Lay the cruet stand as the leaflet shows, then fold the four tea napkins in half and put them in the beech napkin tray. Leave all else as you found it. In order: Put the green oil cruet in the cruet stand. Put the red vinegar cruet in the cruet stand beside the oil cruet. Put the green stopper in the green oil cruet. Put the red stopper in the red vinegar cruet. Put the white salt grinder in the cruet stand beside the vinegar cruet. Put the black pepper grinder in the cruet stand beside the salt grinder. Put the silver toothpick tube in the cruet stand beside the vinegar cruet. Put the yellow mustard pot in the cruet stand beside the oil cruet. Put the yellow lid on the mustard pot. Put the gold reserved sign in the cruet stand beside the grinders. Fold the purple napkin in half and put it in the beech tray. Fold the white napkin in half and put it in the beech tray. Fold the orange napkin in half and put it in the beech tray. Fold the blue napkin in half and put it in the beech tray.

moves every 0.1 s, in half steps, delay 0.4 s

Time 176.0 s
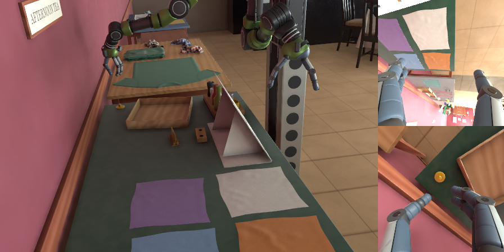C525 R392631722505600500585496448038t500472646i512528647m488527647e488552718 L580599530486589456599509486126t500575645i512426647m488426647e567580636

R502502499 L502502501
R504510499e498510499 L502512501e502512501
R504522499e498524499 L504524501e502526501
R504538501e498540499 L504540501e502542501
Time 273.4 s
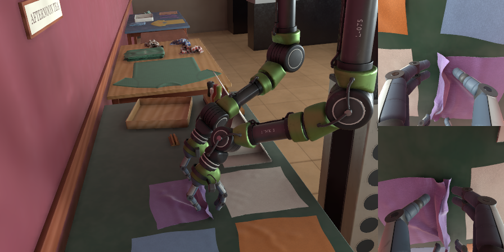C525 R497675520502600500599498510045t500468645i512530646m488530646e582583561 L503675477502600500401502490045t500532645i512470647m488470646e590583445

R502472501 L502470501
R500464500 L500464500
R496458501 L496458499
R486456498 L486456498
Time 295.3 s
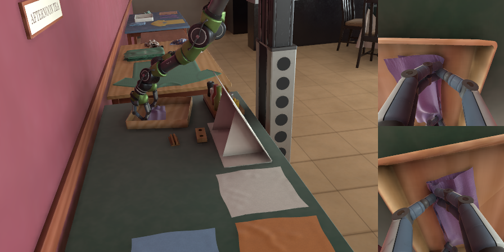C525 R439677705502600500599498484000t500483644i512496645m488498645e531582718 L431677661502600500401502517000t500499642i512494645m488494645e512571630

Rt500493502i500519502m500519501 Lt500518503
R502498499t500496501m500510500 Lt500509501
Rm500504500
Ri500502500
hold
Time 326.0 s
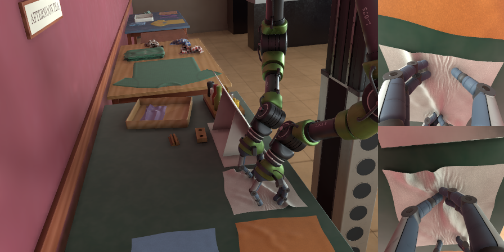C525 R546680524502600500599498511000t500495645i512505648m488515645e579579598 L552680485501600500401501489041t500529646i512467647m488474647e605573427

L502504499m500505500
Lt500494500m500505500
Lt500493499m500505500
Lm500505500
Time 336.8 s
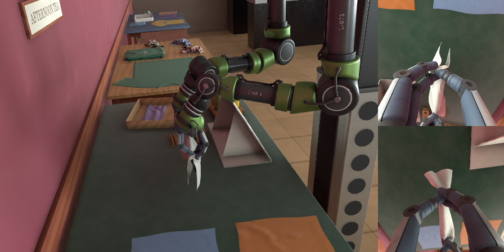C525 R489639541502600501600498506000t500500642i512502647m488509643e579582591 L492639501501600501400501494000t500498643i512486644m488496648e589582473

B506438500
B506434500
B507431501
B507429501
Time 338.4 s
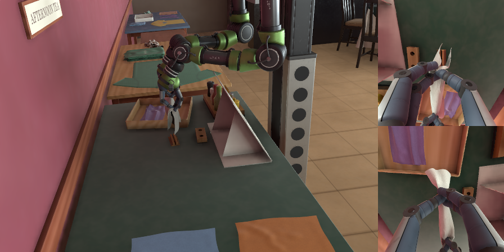C525 R470639642502600500600498507000t500500642i512502647m488509643e559582689 L473639602501600500400501493000t500498643i512486644m488496648e570582571

B504464501
B503470500
B502477500
B501484500
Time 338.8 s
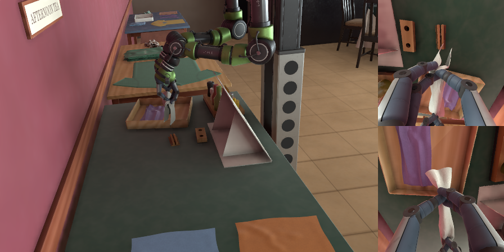C525 R465639664502600500600498507000t500500642i512502647m488509643e554582711 L468639624501600500400501493000t500498643i512486644m488496648e566582593

B501492500
hold
hold
hold
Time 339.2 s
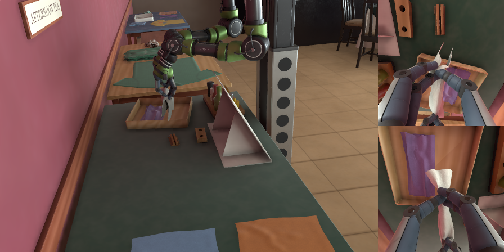C525 R462639677502600500600498507000t500500642i512502647m488509643e551582725 L466639637501600500400501493000t500498643i512486644m488496648e563582607

hold
hold
hold
hold
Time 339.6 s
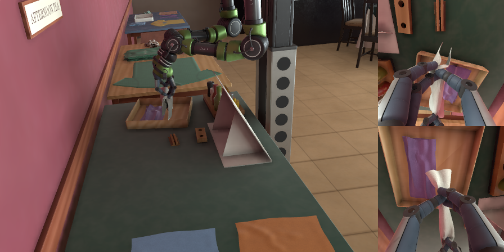C525 R462639678502600500600498507000t500500642i512502647m488509643e551582726 L465639638501600500400501493000t500498643i512486644m488496648e563582608

hold
hold
hold
hold
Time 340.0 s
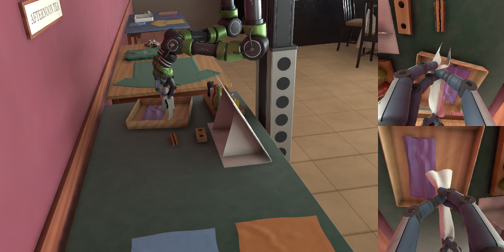C525 R462639678502600500600498507000t500500642i512502647m488509643e551582726 L465639638501600500400501493000t500498643i512486644m488496648e563582608

hold
hold
hold
R507500506500502500500 L504498507500502500500
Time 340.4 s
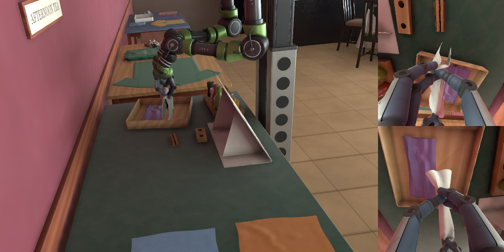C525 R462639678502600500600498507000t500500642i512502647m488509643e551582726 L465639638501600500400501493000t500498643i512486644m488496648e563582608

R511500514 L506498514
R519502527500506500500 L512498524500506500500
R523502534500508500500 L513498533500508500500
R528504540500510500500 L516496538500510500500
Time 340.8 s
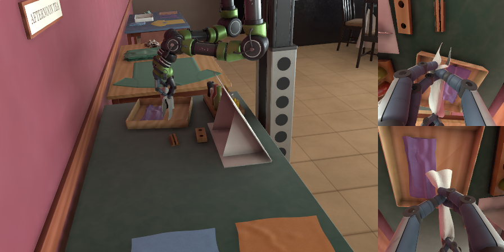C525 R462639678502600500600498507000t500500642i512502647m488509643e551582726 L465639638501600500400501493000t500498643i512486644m488496648e563582608

R529506542500510500500 L515496542500510500500
R529508542500510500500 L515496542500510500500
R529508542500510500500 L515498542500510500500
R529508542500510500500 L515498542500510500500
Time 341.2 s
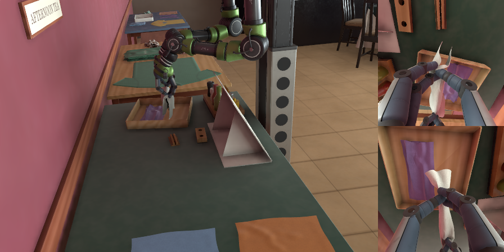C525 R465640682502600500600498504000t500500642i512502647m488509643e555582728 L467639642501600500400501496000t500498643i512486644m488496648e563582608

R529510542500510500500 L515500542500510500500
R531514543502512501500 L516500544502510501500
R533516543502512501500 L516502544502512501500
R534520541502512501500 L514504544502512501500
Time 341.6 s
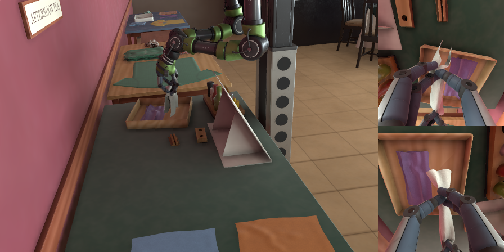C525 R468641688502600500600498499000t500500642i512502647m488509643e560581730 L469639647501600500400501501000t500498643i512486644m488496648e562583607

R528524540500510500500 L513508541500512500500
R519528535500508500500 L508512536
R510532528 L506518531
R506538523 L501528523
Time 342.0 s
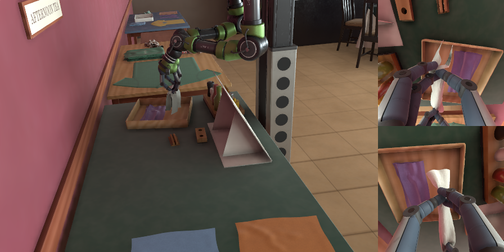C525 R473643695502600500600498493000t500500642i512502647m488509643e566579732 L471639654501600500400501507000t500498643i512486644m488496648e561583607

R499542516 L499536516
R493542510 L493540510
R486540506 L485540508
R479536502 L478538504
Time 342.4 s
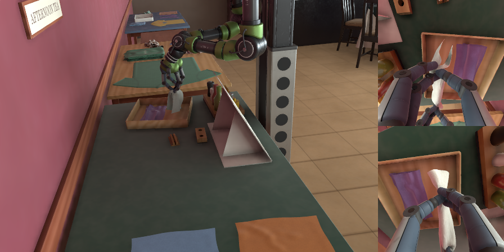C525 R476647700502600500599498488000t500500642i512502647m488509643e571578733 L472641661501600500401501512000t500498643i512486644m488496648e559583608

R473532500 L471534500
R465524498 L466530494
R461518497 L462526493
R460512494 L461524493
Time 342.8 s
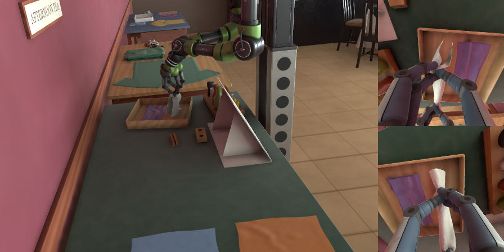C525 R475654703503600500599497488000t500500642i512502647m488509643e569579731 L471648663502600500401502512000t500498643i512486644m488496648e556583610

R460510494 L459520492
R458506494 L459520490
R458504494 L459518490
R459504492 L459520490
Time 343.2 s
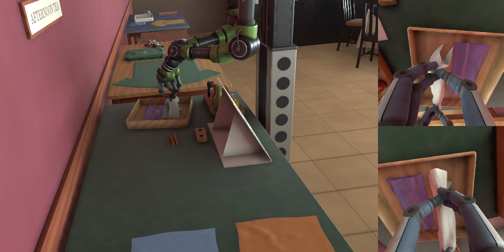C525 R469659702502600500599498488000t500500642i512502647m488509643e563580728 L465653663502600500401502512000t500498643i512486644m488496648e552583613

R461506493 L461520493
R466506494 L466518494
R474504496 L472514496
R486502498
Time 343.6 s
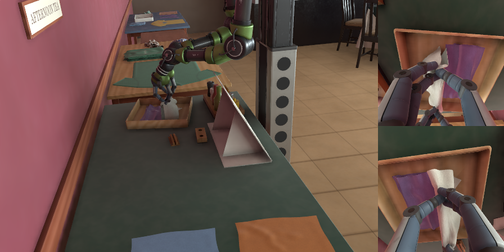C525 R462660701502600500599498488000t500500642i512502647m488509643e557582725 L458656661502600500401502512000t500498643i512486644m488496648e547582616

L492504498
hold
hold
L502498499
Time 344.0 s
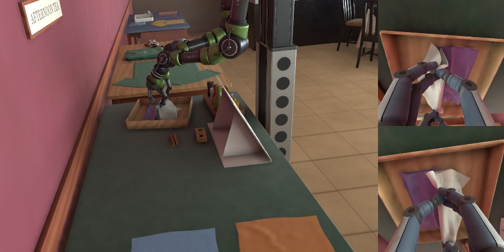C525 R457661701503600500599497488000t500500642i512502647m488509643e553582724 L453659660502600500401502512000t500498643i512486644m488496648e543582618

hold
R502496499 L504494499
R505492497 L507488498500502500500
R511486499499502502500 L513476498
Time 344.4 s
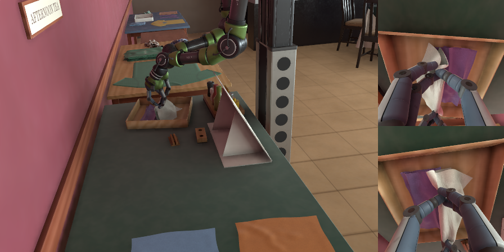C525 R456661701502600500599498488000t500500642i512502647m488509643e552582724 L452660660501600500401501512000t500498643i512486644m488496648e542582618

R517478499 L517462499
R521472500 L520452502502500501500
R523470500 L524448503
R525470501 L524446505
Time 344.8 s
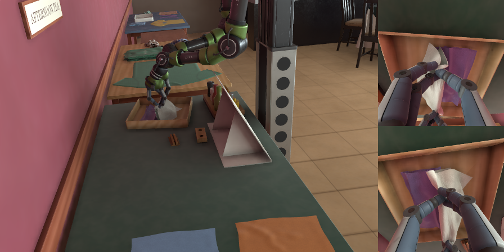C525 R457660700502600500599498488000t500500642i512502647m488509643e553582724 L452658660502600500401502512000t500498643i512486644m488496648e543582618

R522470502 L523444507
R524472505 L524444509
R522472504 L524444511
R524472505 L524444511
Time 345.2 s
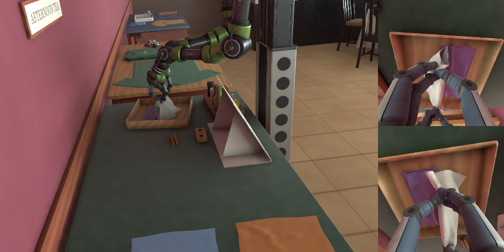C525 R460656700501600500599499487000t500500642i512502647m488509643e557582725 L455651661501600501401501512000t500498643i512486644m488496648e547582616

R522472504 L524444511
R522472504 L523442513
R517472505 L520442516
R517476505 L516446515
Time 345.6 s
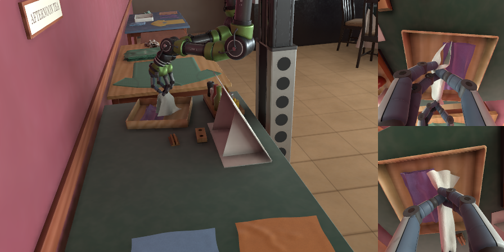C525 R463652701502600500599498487000t500500642i512501647m488509643e560581727 L459642662501600501401501512000t500498643i512486644m488496648e549583614

R513480504i500490493 L513454514
R510486501 L510466509
R506490500
Rt500503499i500494497m500502501
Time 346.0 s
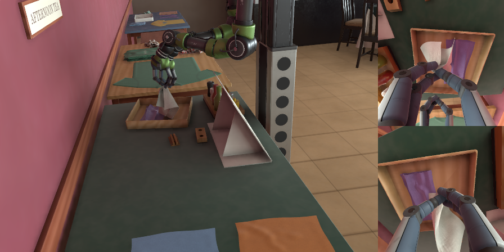C525 R466647702501600500599499487000t500500642i512502647m488509643e564580728 L462633664501600501401501512000t500498643i512486644m488496648e551583614

Rt500496502i500499499m500506503
Ri500499499m500506502
Rt500496501i500499499
hold
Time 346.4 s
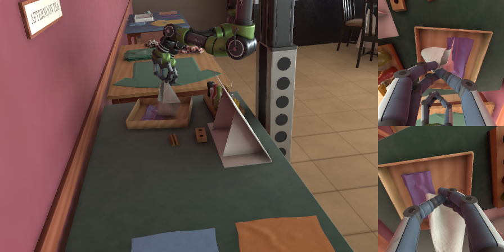C525 R467646702502600500599498487000t500501642i512503646m488509643e565580728 L463629666501600501401501512000t500498643i512486644m488496648e550583614

hold
Rt500498501
R504498499
hold
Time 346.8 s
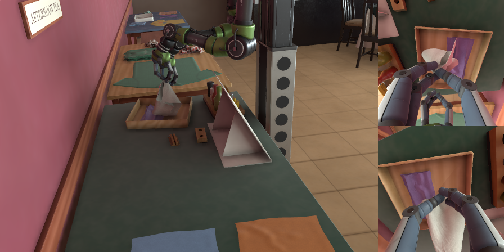C525 R467646702502600500599498487000t500498643i512504647m488515645e565580728 L463629666501600501401501512000t500498643i512486644m488496648e550583614

Rt500495502i500502500m500498501
hold
Ri500502501m500497501
Rm500496500
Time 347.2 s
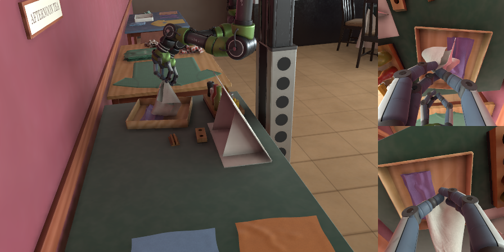C525 R467645702502600500599498487000t500498643i512504646m488516645e565580728 L463629666501600501401501512000t500498643i512486644m488496648e550583614

Rt500500501m500495500
Rt500498501i500499500m500495500
Rt500497500m500495500
Rt500498500m500495500
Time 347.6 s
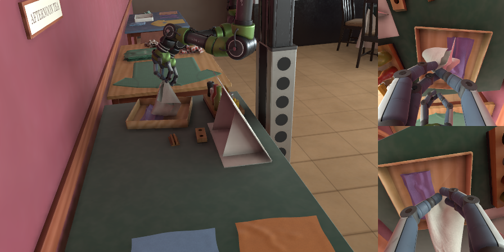C525 R467645702502600500599498487000t500493644i512506647m488513646e565580728 L463629666501600501401501512000t500498643i512486644m488496648e550583614

Ri500499499m500498500
Rt500506498i500494497m500497498
Rt500512495i500490495m500494496
R496502501t500509496i500493497m500496497
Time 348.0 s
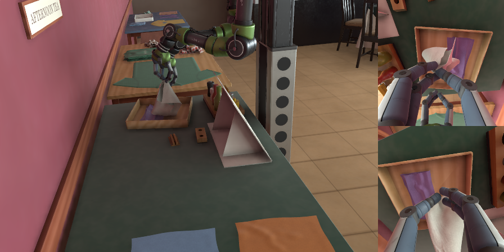C525 R467645702502600500599498487000t500491645i512505647m488508647e565580728 L463629666501600501401501512000t500498643i512486644m488496648e550583614

R481508507t500490501i500511502m500512502
R466516511500502500500t500471504i500534503m500528504
R456520514500504500500t500458502i500539502m500542502
R454522514
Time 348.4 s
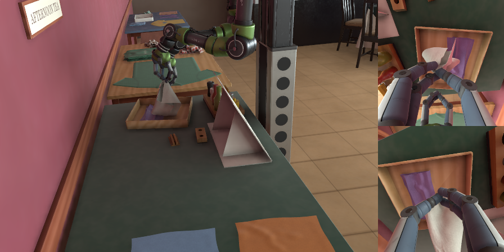C525 R467646702502600500599498487000t500496643i512502645m488504644e565580728 L463629666501600501401501512000t500498643i512486644m488496648e550583614

R456520514500504500500t500480499i500521498
R461520513500504500500t500492499i500511498
R463516512
R467516511502504501500
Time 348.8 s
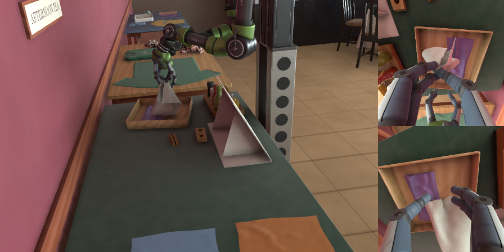C525 R462648704502600500599498486053t500464647i512533649m488534648e561581726 L463629666501600501401501512000t500498643i512486644m488496648e550583614

R470514510
R474512509
R479508506500502500500
R486506504
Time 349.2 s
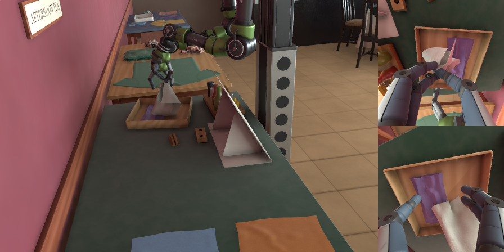C525 R455651706502600499599498484079t500451646i512547647m488547647e555582724 L463629666501600501401501512000t500498643i512486644m488496648e550583614

hold
R498502501
R500500500
hold
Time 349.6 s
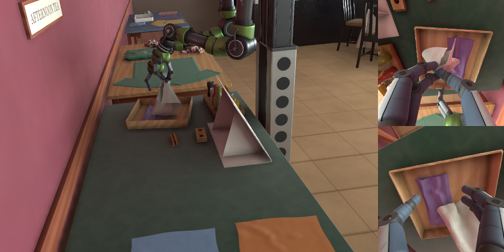C525 R451653707502600500598498483079t500451646i512548646m488547647e551583722 L463629666501600501401501512000t500498643i512486644m488496648e550583614

hold
Rt500493500i500507500m500507500
Rt500485500i500515500m500515500
Rt500480500i500518500m500518500
Rt500481500i500516501m500516501
Ri500510500m500511500
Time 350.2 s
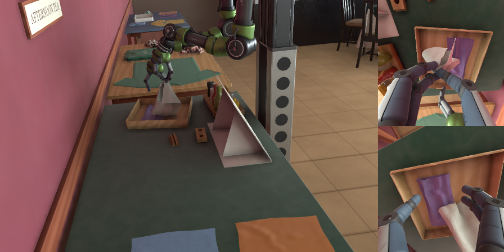C525 R450654708502600500598498482080t500451646i512548646m488548647e549583722 L463629666501600501401501512000t500498643i512486644m488496648e550583614

Rt500494500i500508500m500508500
Rm500504499
Rt500499500
hold
